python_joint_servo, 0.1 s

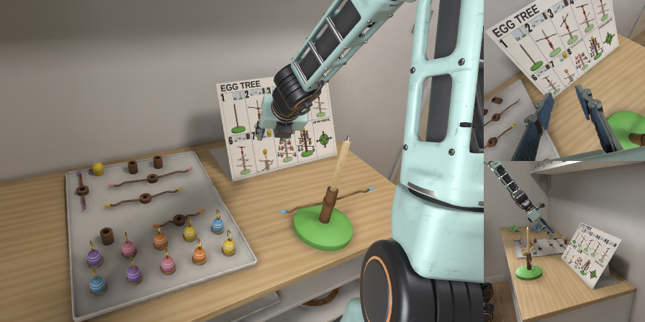R joints 29 21 19 124 68 -15 -61, 577 -165 981, 60 -28 -75, -43 -90 -1, 48. Torso joints 355. Base. Camera -60 279 1424, 72 -41 -57, -45 -89 7
arm.servo_j([0.511, 0.373, 0.325, 2.162, 1.186, -0.258, -1.066])
arm.gripper.move(0.048)
torso.move(0.355)
base.move(0.000, 0.000, 0.000)

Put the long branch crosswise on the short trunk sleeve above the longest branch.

arm.servo_j([0.381, 0.464, 0.349, 2.106, 1.281, -0.412, -1.025])
